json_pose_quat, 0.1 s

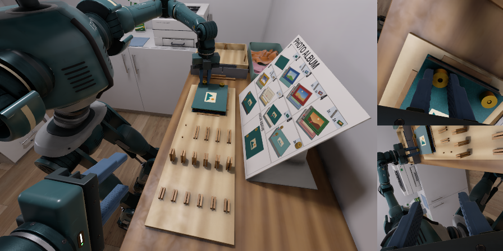R 333 -277 1065, 0 89 -47, 0 -47 -89, 51. L 401 307 903, 0 0 -100, 97 26 0, 20. Base. Camera 476 -388 1316, -15 69 -71, 98 20 -2
{"right": {"position": [0.333, -0.277, 1.065], "rotation": [0.517, -0.856, -0.002, 0.000], "gripper": 0.051}, "left": {"position": [0.401, 0.307, 0.903], "rotation": [0.001, 0.608, 0.794, 0.000], "gripper": 0.020}, "base": [0.000, 0.000, 0.000]}

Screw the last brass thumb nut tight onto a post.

{"right": {"position": [0.333, -0.277, 1.064]}, "left": {"position": [0.401, 0.307, 0.901], "rotation": [0.001, 0.791, 0.612, 0.000], "gripper": 0.000}}
